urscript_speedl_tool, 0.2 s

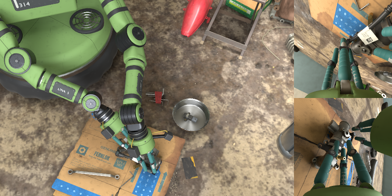R -36 1172 540, 65 55 -52, 43 -84 -34, 23. L 21 1166 465, 28 86 -43, -48 52 71, 29. Camera 1264, 1 84 54, 100 -1 0

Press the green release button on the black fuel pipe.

speedl(in_tool([0.000, 0.000, 0.000, 0.00, 0.00, 0.00]), a=5) # right
rq_move(199) # right
speedl(in_tool([-0.001, 0.004, 0.030, 0.00, 0.00, 0.00]), a=5) # left
rq_move(182) # left
